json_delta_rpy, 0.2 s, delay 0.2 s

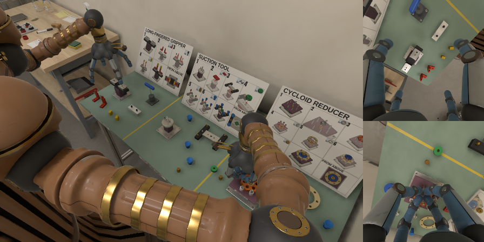R 599 -372 106, 0 0 -100, 99 -16 0, 11, tips 0 -18 177, 15 0 176, 0 13 176, -15 -1 176. L 449 446 214, 0 0 -100, 0 -100 0, 195, tips 0 110 179, 110 0 179, 0 -110 179, -110 0 179. Base. Camera 184 -621 900, 37 57 -73, 81 -59 -6

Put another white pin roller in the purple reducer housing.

{"right": {"position": {"x": 0.6, "y": 0.9, "z": -4.3}, "grip": 0.00}}
